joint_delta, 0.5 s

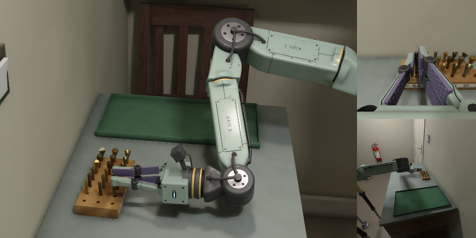R joints 12 101 -119 115 9 -101 -58, 800 254 72, 100 -6 -6, -6 -100 0, 6. Torso joints 601. Base. Camera 635 1270 790, 4 -87 -49, -100 -7 4

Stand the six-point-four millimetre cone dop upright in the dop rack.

R498494495499496497503494 B500500500
